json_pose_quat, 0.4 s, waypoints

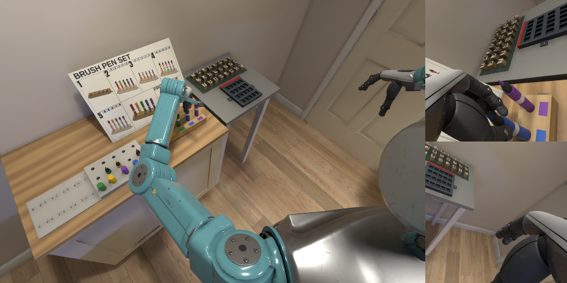R 484 -296 302, 0 0 -100, 100 0 0, 96, tips 15 -12 123, 21 106 124, 4 106 125. L 650 318 118, 2 -1 -100, -98 18 -3, 15, tips 15 -32 125, 24 -61 126, 6 -63 126. Base. Camera 53 309 742, 56 -11 -82, -10 -99 6
{"right": {"position": [0.484, -0.296, 0.302], "rotation": [0.001, 0.707, 0.707, 0.002], "gripper": 0.096, "thumb": [0.015, -0.012, 0.123], "index": [0.021, 0.106, 0.124], "middle": [0.004, 0.106, 0.125]}, "left": {"position": [0.650, 0.318, 0.118], "rotation": [0.005, -0.641, 0.768, -0.014], "gripper": 0.015, "thumb": [0.015, -0.032, 0.125], "index": [0.024, -0.061, 0.126], "middle": [0.006, -0.063, 0.126]}, "base": [0.000, 0.000, 0.000]}

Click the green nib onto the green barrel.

{"left": {"position": [0.640, 0.332, 0.158], "gripper": 0.025, "thumb": [0.015, -0.027, 0.125], "index": [0.024, -0.067, 0.126], "middle": [0.007, -0.067, 0.126]}}
